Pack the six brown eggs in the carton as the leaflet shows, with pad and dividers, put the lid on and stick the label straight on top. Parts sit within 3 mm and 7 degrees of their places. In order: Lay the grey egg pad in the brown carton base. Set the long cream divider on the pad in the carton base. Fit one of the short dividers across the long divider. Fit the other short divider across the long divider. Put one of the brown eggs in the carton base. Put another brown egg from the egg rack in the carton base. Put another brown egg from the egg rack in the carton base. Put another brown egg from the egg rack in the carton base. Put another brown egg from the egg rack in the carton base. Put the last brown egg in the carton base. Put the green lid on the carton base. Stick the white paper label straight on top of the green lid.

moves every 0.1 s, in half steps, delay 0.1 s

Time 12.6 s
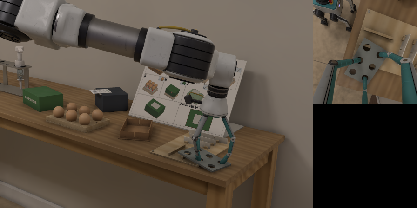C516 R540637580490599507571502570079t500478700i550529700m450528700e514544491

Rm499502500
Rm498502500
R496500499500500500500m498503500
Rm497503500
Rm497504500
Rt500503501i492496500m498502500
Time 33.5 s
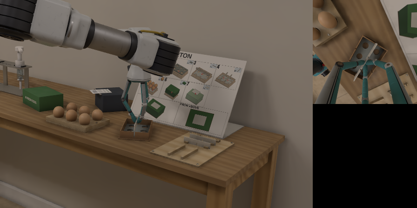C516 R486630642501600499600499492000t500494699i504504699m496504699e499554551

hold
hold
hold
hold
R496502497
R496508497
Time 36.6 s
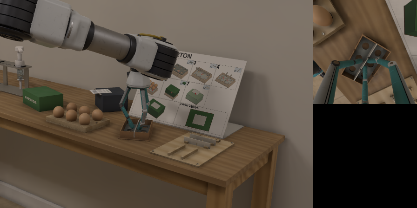C516 R486634642501600499600499492018t500484699i513508699m487508699e499556551

R516444491500490500500e516470491
R542452482500478500500e523468480
R566466475500468500500e526468471
R585482467500458500500
R594490462500452502500
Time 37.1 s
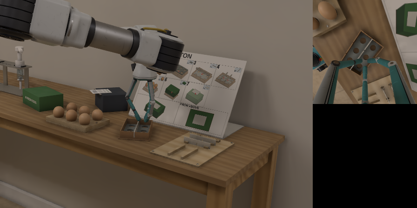C516 R495627638501600499600499507018t500484699i514508699m487508699e503551547

R598492461500450500500
R598492461500450500500
R600492462500450500500
R600492460500450500500
R600494462500450500500
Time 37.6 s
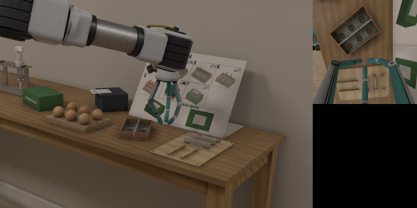C516 R513626632501600500593500537018t500484699i514508699m487508699e507549540

R600494460500450500500
R600494462500450500500e510482482
R600492460500450500500
R598492459500450500500
R596492461500452500500
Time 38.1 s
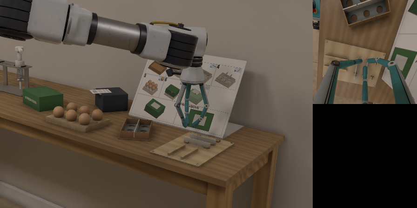C516 R533625624500600500575500566018t500484699i514508699m487508699e509546535

R585498467500456500500
R569502473500464498500
R542510482500476498500
R520514490
hold
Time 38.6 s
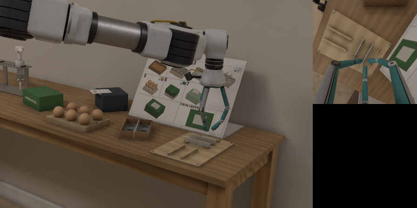C516 R548626619500600500556500583018t500484699i514508699m487508699e510545534

R500506498
hold
hold
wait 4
R496506497
R496516497
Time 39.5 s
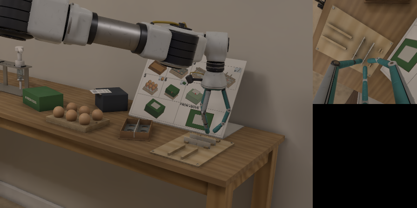C516 R548628619500600500555500583018t500484699i514508699m487508699e510545534

R498528498
R498534500
R498534500
R496530499
R496518499
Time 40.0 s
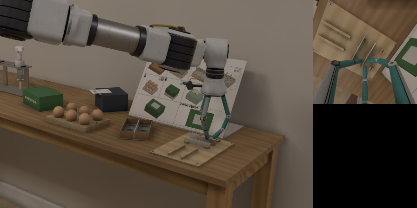C516 R548634618500600500555500583018t500484699i514508699m487508699e509548535

R496508499
hold
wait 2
Rt500502500i498499500m501499500
Rt500504500i496498500m503498500
Rt500504500
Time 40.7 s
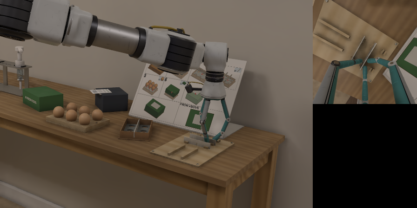C516 R548636618500600500555500583017t500486699i513507699m487508699e508549536

Rt500504500i496498500m503498500
Rt500504500i496498500m503498500
Rt500504500i496498500
Rt500504500i496498500m503498500
Rt500499500i500499500m503498500
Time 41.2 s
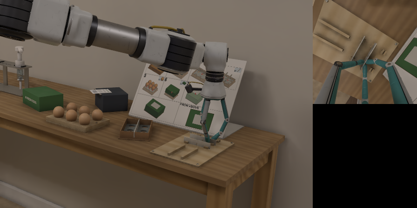C516 R548636618500600500555500583005t500492700i507505700m492505699e508549536

Rt500499500
Rm504497500
Rm504497500
hold
Rt500506498i493496497m505497497
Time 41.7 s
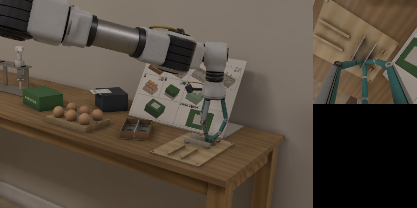C516 R548636618500600500555500583003t500490700i508504700m496503700e508549536

Rt500512495i487493494m510493494
Rt500515494i482490492m515491492
hold
Rm515490493
hold
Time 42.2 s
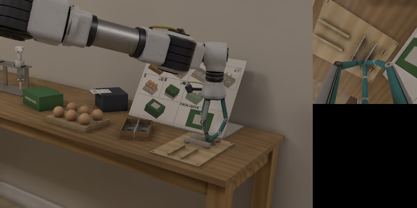C516 R548636618500600500555500583000t500492699i505503698m496503699e508549536

hold
R496484499
R496468499
R494446501e506476499
R485434505500498500500t500512496e508470502
R457440520500490500500
R428456534500482500500
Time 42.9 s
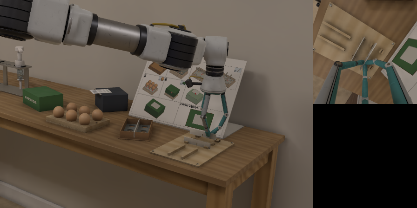C516 R547628619500600500555500584000t500492699i505503698m496503699e510545535

R398474550500474500500
R379486561500470500500
R368494566500466502500e481506541
R363498568500464502500e478508548
R363500568500464502500e474506554
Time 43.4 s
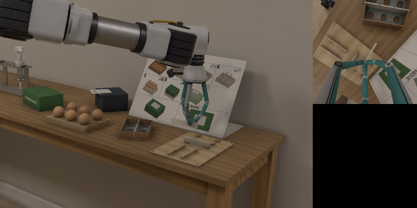C516 R527625630500600500539500592000t500492699i505503698m496503699e508545540

R363500568500466500500e471508559
R365500568500466500500
R368500565500466500500
R386502556500470500500
R407508544500476500500
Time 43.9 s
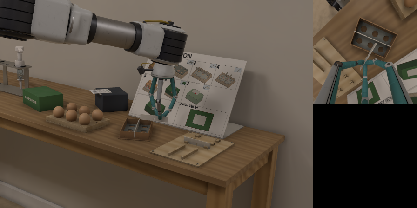C516 R502625643500600500516500599000t500492699i505503698m496503699e501547552

R441514529
R469518514
R487514505
hold
hold
